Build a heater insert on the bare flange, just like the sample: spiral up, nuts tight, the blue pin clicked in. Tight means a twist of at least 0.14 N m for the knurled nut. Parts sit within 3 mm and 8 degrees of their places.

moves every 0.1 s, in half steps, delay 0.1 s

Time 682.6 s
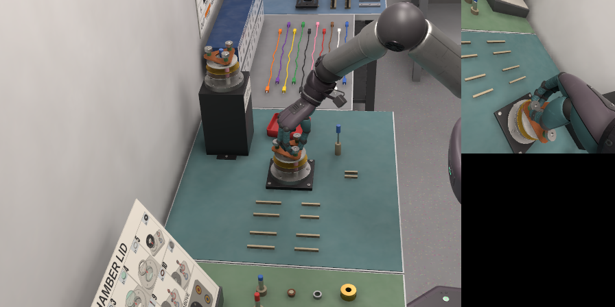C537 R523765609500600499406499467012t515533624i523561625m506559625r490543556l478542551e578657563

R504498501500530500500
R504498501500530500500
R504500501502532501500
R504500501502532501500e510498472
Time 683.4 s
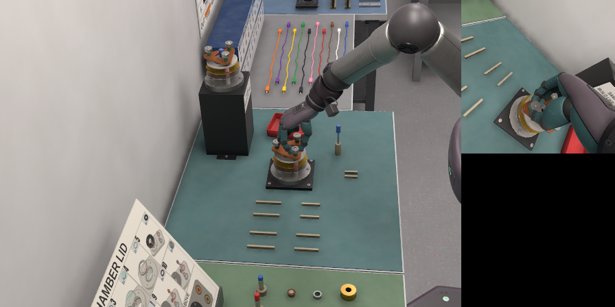C537 R523765610499600500400499505012t515533624i523561625m507559625r490543556l478542551e582654555

R504498499500530500500
R503498499500530500500
R503500499500530500500
R503498499500532500500
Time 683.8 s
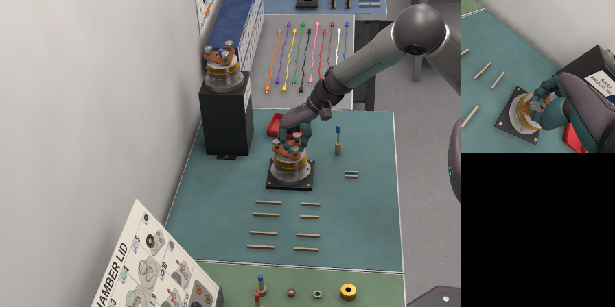C537 R523765610499600500403499524012t514533624i524560625m509559625r490543556l478542551e584654551

R503498499500532500500t506529488i498488495m496482490
R503498499500532500500
R501500496500530500500
R501498496500530500500
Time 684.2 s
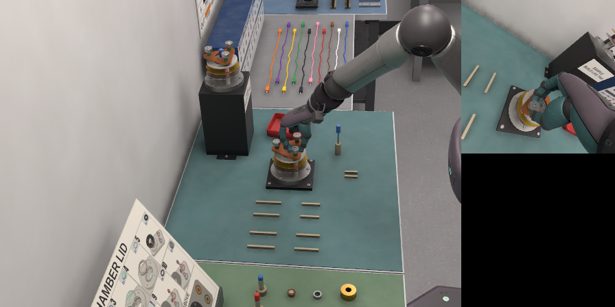C537 R523765610499600500409499542012t514532624i524560625m510559625r490543556l478542551e586653548

R501500496500530500500t507529488i497489496m495481490
R501500496500532500500e509500486
R503498499500532500500i498488496m498483491e506506479
R498498499500530500500t507528487i498484494m503498499
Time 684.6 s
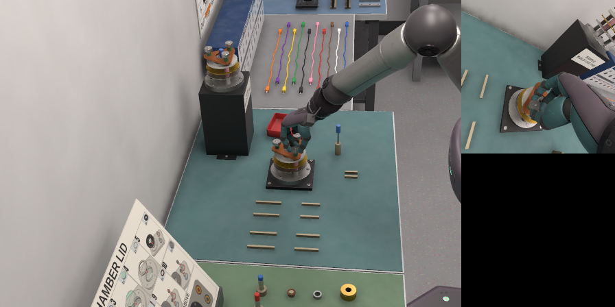C537 R524765610500600500419500559006t515534624i524562625m503549621r490543556l478542551e588652546

R496500499500530500500
R495500496500530500500t505528488m501497499
R495500496500532500500
R495500496500532500500
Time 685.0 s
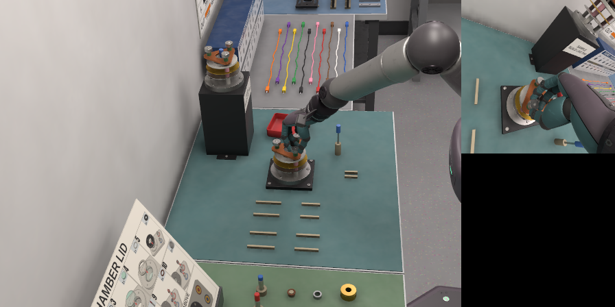C537 R524765610500600500432500573007t516534624i526562625m505551622r490543556l478542551e586660535

R494500498499532502500
R494500498499530502500
R494498498500530500500
R492498497500532500500
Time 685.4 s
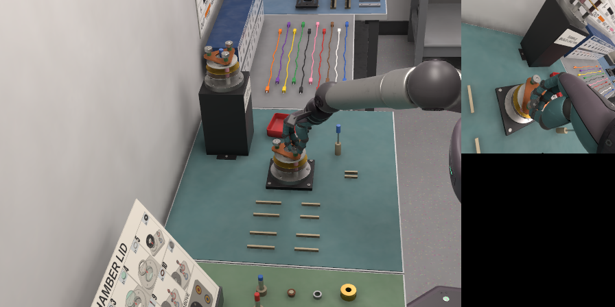C537 R524765610500600500446500584007t516534624i526562625m506551622r490543556l478542551e585673522

R492500499502530501500i495483493
R492500499501520503500
R494498500499510502500
hold
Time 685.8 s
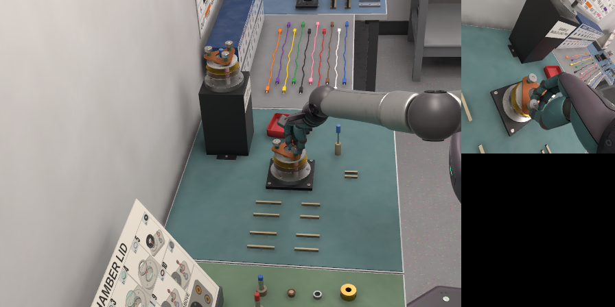C537 R524765609500600501459499591007t516534624i525562625m506550622r490543556l478542551e584683516

Rt504528487i496482493m500498499
R492498499500500500500
hold
hold
hold
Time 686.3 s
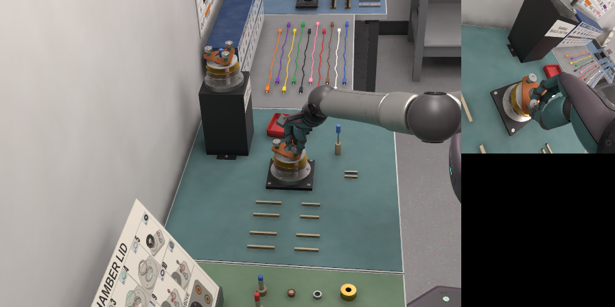C537 R524765609500600500459500591007t516534624i526562625m505551622r490543556l478542551e584683516

hold
Rm500499500
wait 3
Ri495481492
hold
Rm501500501
hold
hold
R501500503500500500500
hold
hold
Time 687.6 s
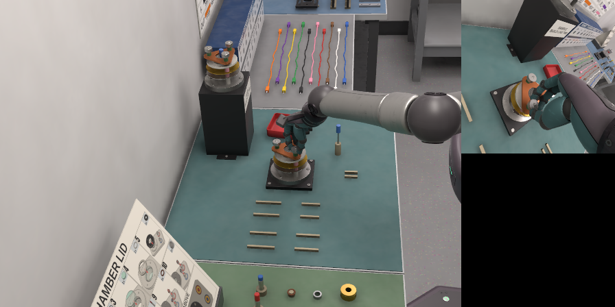C537 R524765609500600501459500591007t516535623i526562625m506551623r490543556l478542551e584683516

R499500502
R501498503i494480491
hold
hold
hold
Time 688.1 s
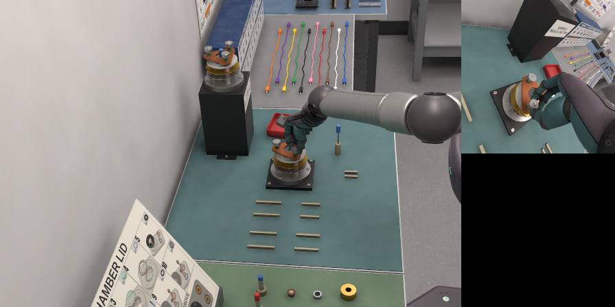C537 R524765609500600501459500591007t516535623i524563625m506551623r490543556l478542551e584683516

hold
Rt503516494i498488496
Rt500501500i500499500
Rt500498500i500502500m500502500
Rt500497500i500504500m500504500
R502500501t500492500i500509500m500512501r500499502l500499501
Rt499488500i499512500m500521502r500498504l500498504
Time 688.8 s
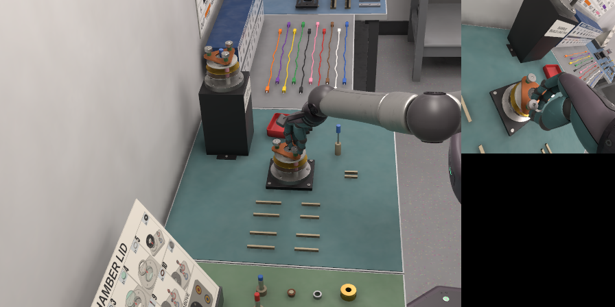C537 R524765610500600501459500591014t516531624i525566625m506554623r490543556l478542551e584683516

Rt499490500i499506500m500519502r500497505l501497504
Rt499495500i499500500m500510501r500499506l501499505
Rt500499500m500502500
Rm500499500r500501503l500500503
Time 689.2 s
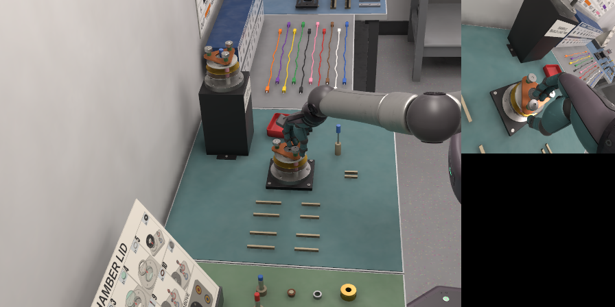C537 R524765610500600501459500591038t515520624i524573625m506573625r490541562l479539556e584683516

R502498501500498500500t500501500r500500502
R496498501499494502500r500500502l500500502
R494500500499486502500
R496500501499478502500r500499501l500500501
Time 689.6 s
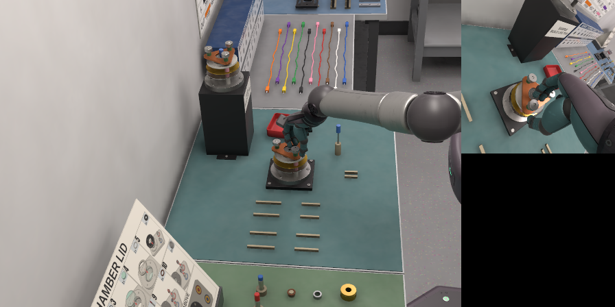C537 R524765609500600501457499590036t515521624i524572625m506573625r490541565l479539559e584681517

R499500502500472500500r500499501
R501500503500464500500
R502500501500460500500
R504498501499458502500e515390610
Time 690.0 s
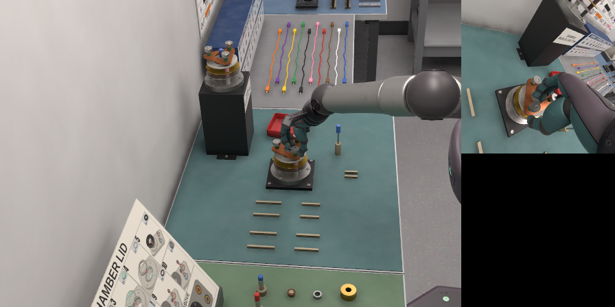C537 R523765609500600500441500581036t515521624i524572625m506572625r490540566l478539559e585667528

R504498501499458502500e521394629
R504496501500460500500e525404641
R504496501500460500500e527424631
R504494501500460500500e519454594
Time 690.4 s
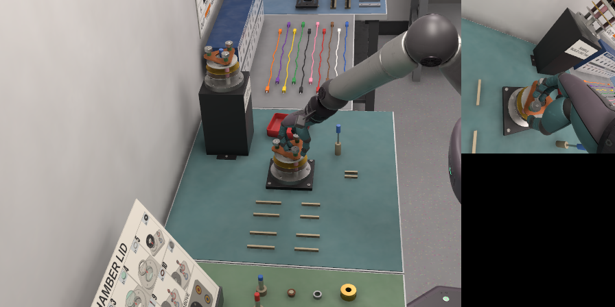C537 R523765609500600500423500564036t515521624i524572625m506572625r490540566l478539559e589650551

R502496501500458500500e504484546
R500498500500456500500e492502516
R502498501502456501500
R502498501501456503500
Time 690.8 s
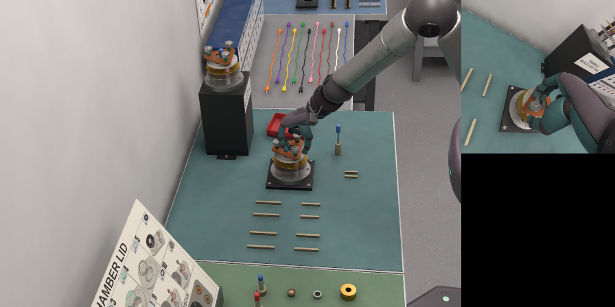C537 R523765609500600500409500542036t515521624i524572625m506572625r490540566l478539559e589648557

R504498501499456502500
R503500503500456500500
R503500503500456500500
R504500501498458499500
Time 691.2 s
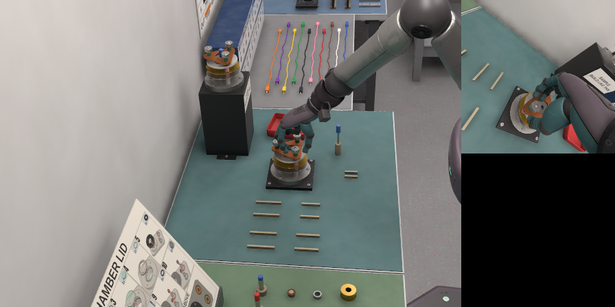C537 R523765609500600500401499517036t515521624i524572625m506572625r490540566l478539559e586649561

R504498501498458499500
R504498501498458499500
R504498501500456500500
R504500501500456500500
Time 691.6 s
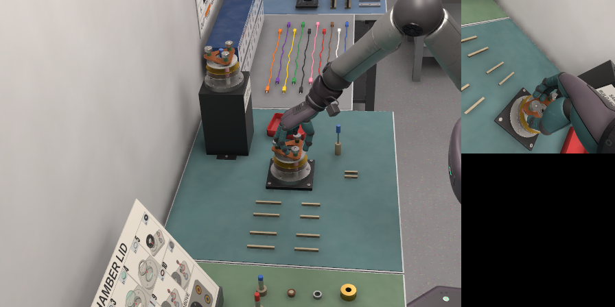C537 R523765609500600500400500490036t515521624i524572625m506572625r490540566l478539559e584650566

R502500501499456502500
R502498501497458501500e479516522
R501498503498458499500
R503498503500458500500
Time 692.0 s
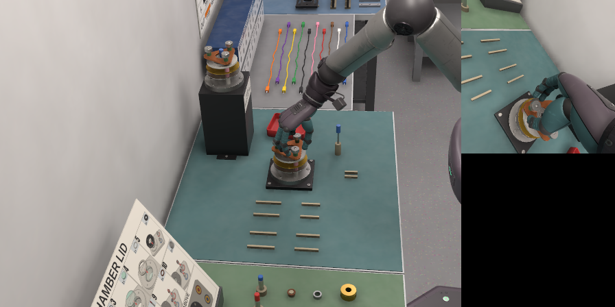C537 R523765609500600500407499464036t515521624i524572625m506572625r490540566l478539559e581653570

R504498501500458500500
R504498501500458500500
R502500501500456500500
R502500501500456500500
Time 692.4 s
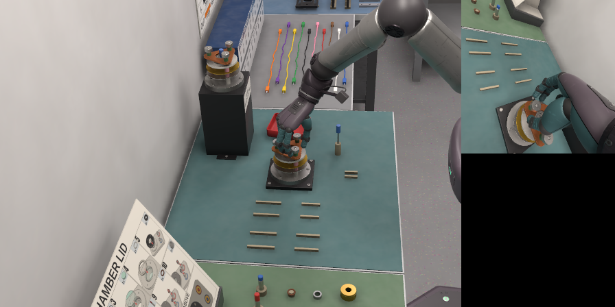C537 R523765609500600500419500441036t515521624i524572625m506572625r490540566l478539559e578655574

R502500501498456499500e481522518
R504498501498458499500e479522516
R502498501500458500500
R502500501500458500500
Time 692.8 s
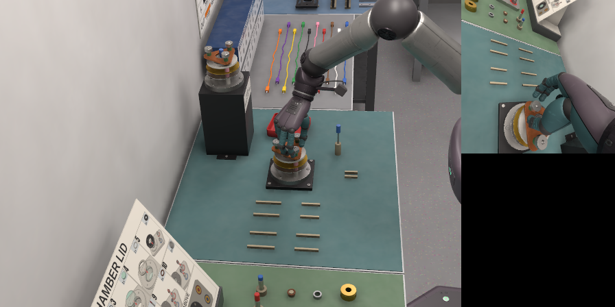C537 R523765609500600500438500422036t515521624i524572625m506572625r490540566l478539559e575659577

R501500503500458500500
R502500501498462499500
R502498501500468500500
R502498501500476500500
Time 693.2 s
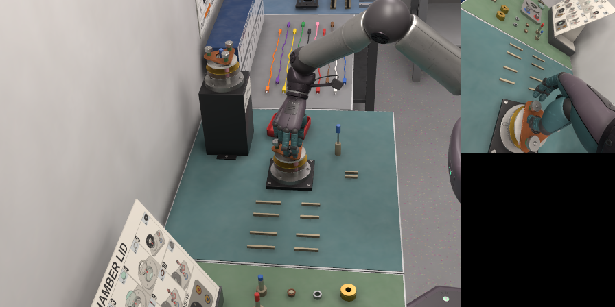C537 R523765610500600500459500409036t515521624i524572625m506572625r490540566l478539559e573662580

R502498501500482500500
hold
hold
hold
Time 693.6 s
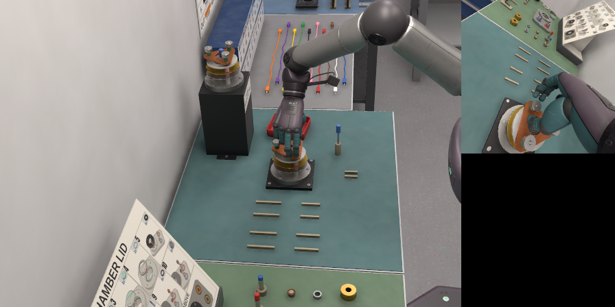C537 R523765610501600500469500405036t515521624i524572625m506572625r490540566l478539559e572663581

R503498499i500499500
R501498498t500506499i500497499m500498499r500500499
Rt500504500i500495500m500496500r500501500
Rr500500501
Rt500502501i500497501m500497501r500500501
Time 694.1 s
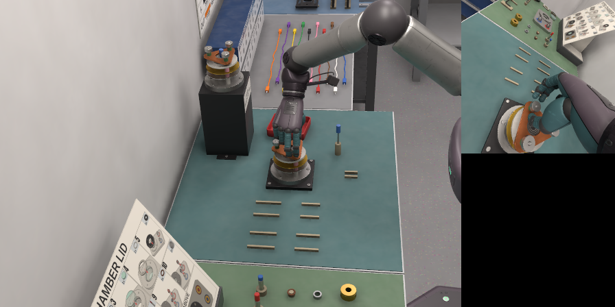C537 R523765609501600500469500405028t515525624i524568625m506569625r490541566l478539559e572662581

Rt500503500i500495500m500496500
Rt500503500i500494500m500496500
Rt500504500i500494500m500495500
Ri500494500m500496500
